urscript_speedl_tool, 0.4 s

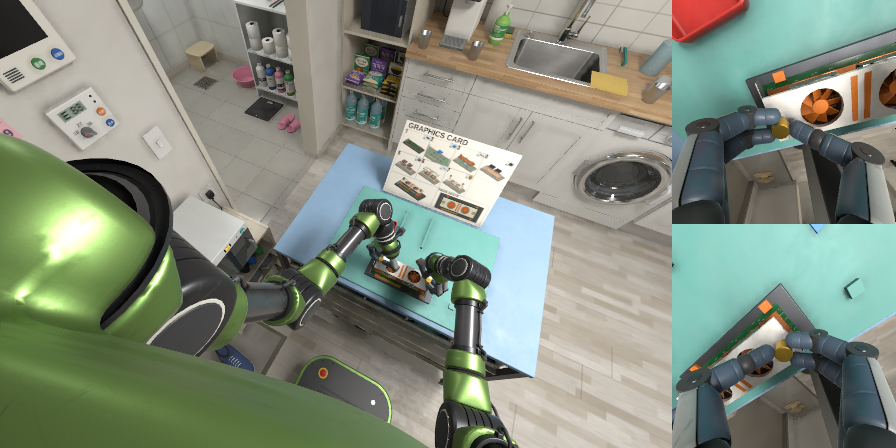R 302 882 321, 1 100 -1, 47 -2 -88, 12, tips 0 -18 129, 12 10 131, -12 13 131. L 156 882 397, -1 100 0, 64 1 -77, 9, tips 0 13 129, 12 -12 130, -12 -15 131. Base. Camera 956, 0 85 53, 100 0 0

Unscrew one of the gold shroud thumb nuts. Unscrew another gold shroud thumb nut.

speedl(in_tool([-0.004, 0.002, -0.002, 0.01, 0.01, -2.18]), a=5) # right
rq_move(255) # right
set_thumb([0.000, 0.023, -0.013]) # right
set_index([0.000, -0.018, -0.010]) # right
set_middle([0.000, -0.016, -0.010]) # right
speedl(in_tool([0.007, -0.002, -0.001, -0.01, 0.00, -2.17]), a=5) # left
rq_move(255) # left
set_thumb([0.000, -0.008, -0.005]) # left
set_index([0.000, 0.009, -0.003]) # left
set_middle([0.000, 0.008, -0.003]) # left
set_base([0.000, 0.000, 0.000])
